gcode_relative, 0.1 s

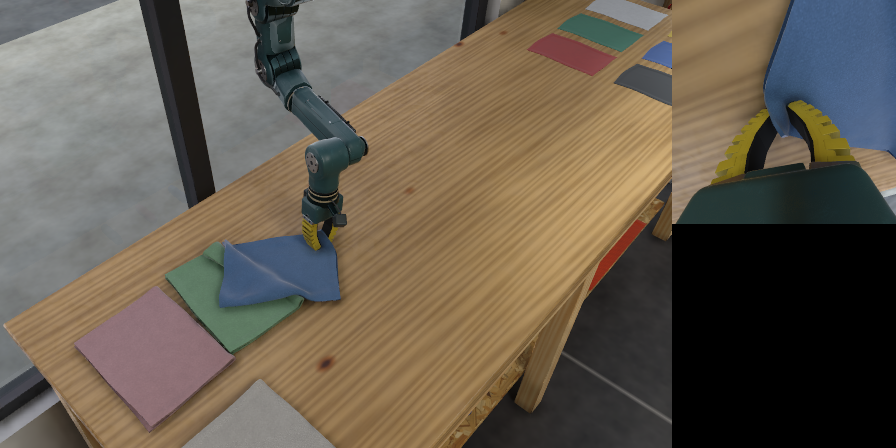R 138 -120 9, -2 -10 -100, -12 -99 10, 11. Base. Camera 831 -819 1026, -48 53 -70, 74 67 -1

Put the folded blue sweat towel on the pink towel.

G91 G1 X0.3 Y-0.9 Z1.7 A0.0 B0.0 C0.0 S5.3
